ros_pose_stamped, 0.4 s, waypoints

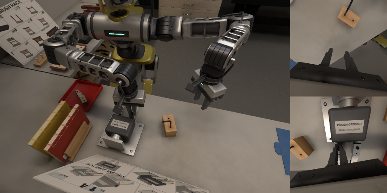R 419 128 83, 0 0 -100, 5 -100 0, 8. L 380 388 151, 0 -1 -100, -84 -54 1, 38. Base. Camera 774 269 638, -62 -14 -77, -18 98 -4
right_pose: {position: {x: 0.4194, y: 0.1278, z: 0.0834}, orientation: {x: 1.000, y: 0.026, z: 0.000, w: 0.001}}
right_gripper: {position: 0.0077}
left_pose: {position: {x: 0.3800, y: 0.3880, z: 0.1510}, orientation: {x: 0.876, y: -0.482, z: 0.000, w: 0.003}}
left_gripper: {position: 0.0377}
base: {forward: 0.0000, left: 0.0000, turn_left: 0.000}

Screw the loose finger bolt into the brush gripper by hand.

right_pose: {position: {x: 0.4194, y: 0.1276, z: 0.0823}, orientation: {x: 0.899, y: -0.439, z: 0.000, w: 0.000}}
right_gripper: {position: 0.0051}
left_pose: {position: {x: 0.3804, y: 0.3879, z: 0.1515}, orientation: {x: 0.876, y: -0.483, z: 0.000, w: 0.003}}
base: {forward: 0.0001, left: 0.0000, turn_left: 0.000}
